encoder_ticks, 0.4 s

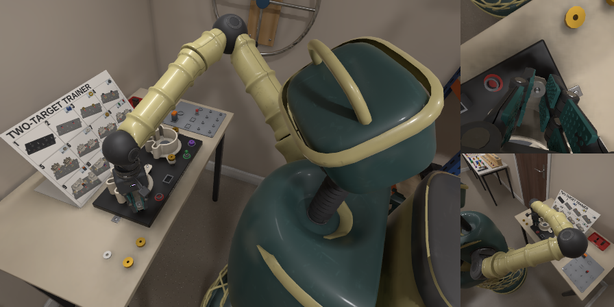R joints 122 22 70 123 -67 -69 -56, 516 71 71, 0 0 -100, 53 85 0, 18. Torso joints 420. Base. Camera 101 324 737, 31 -64 -70, -85 -51 9
3439,2295,2843,3448,1281,1263,1409,18,420,0,0,2048

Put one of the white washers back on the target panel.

3437,2294,2838,3449,1276,1268,1411,0,420,0,0,2048
